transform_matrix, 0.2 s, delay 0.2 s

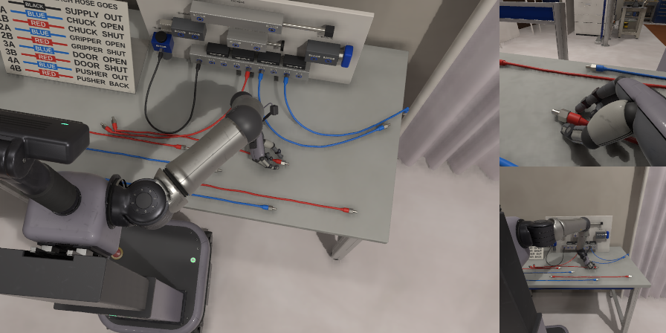R 312 -436 790, -18 -72 -67, -97 22 2, 12, tips 15 22 104, 13 57 105, 5 36 63, -8 34 55. Base. Camera -178 -425 2281, 30 4 -95, 9 -100 -2
matrix: -0.133 -0.974 -0.182 0.312 -0.656 0.224 -0.720 -0.436 0.743 0.024 -0.669 0.790; gripper: 0.012; thumb: 0.015 0.022 0.104; index: 0.013 0.057 0.105; middle: 0.005 0.036 0.063; ring: -0.008 0.034 0.055
base: 0.000 0.000 0.000

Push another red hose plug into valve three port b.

matrix: -0.131 -0.975 -0.181 0.311 -0.659 0.222 -0.719 -0.438 0.741 0.025 -0.671 0.787; gripper: 0.020; thumb: 0.010 0.016 0.105; index: 0.012 0.061 0.105
